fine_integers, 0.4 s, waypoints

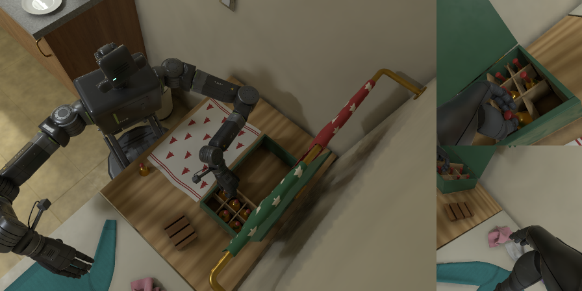R 520 -381 1062, 0 0 -100, 85 52 0, 96, tips 15 -12 123, 21 106 124, 4 106 125, -13 107 122, -28 104 102. L 560 179 844, 2 0 -100, -96 -27 -2, 14, tips 15 -32 124, 24 -61 125, 6 -62 126, -10 -40 64, -21 -39 56. Base. Camera 784 -97 2052, -32 28 -91, 54 84 7
51986,-38096,106236,15397,27384,-3,9600,1499,-1202,12307,2110,10571,12422,396,10627,12528,-1254,10678,12160,-2816,10442,10219,56007,17877,84418,-24875,18953,-258,1412,1494,-3222,12422,2395,-6118,12483,616,-6150,12571,-974,-4015,6390,-2119,-3861,5647,0,0,0

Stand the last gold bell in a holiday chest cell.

52025,-38079,106222,15396,27381,-18,9600,1493,-1193,12310,2112,10562,12425,393,10616,12531,-1256,10666,12164,-2816,10434,10224,55982,17883,84617,-24875,18951,-258,1784,1493,-3023,12422,2398,-6326,12483,616,-6350,12471,-974,-4050,6558,-2100,-3904,5865,42,44,0
